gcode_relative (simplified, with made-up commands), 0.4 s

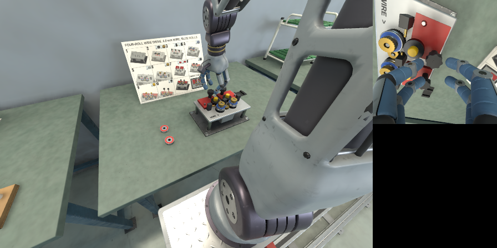R 720 -155 143, 7 -16 -99, 93 38 0, 36, tips 18 -26 147, 18 26 147, -18 26 146, -18 -26 146. Base. Head -24 48. Camera 316 158 443, 61 -27 -74, -41 -91 0

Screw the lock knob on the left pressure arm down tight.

G91 G1 X6.5 Y9.0 Z-0.2 A-0.1 B0.2 C42.8 S36.3
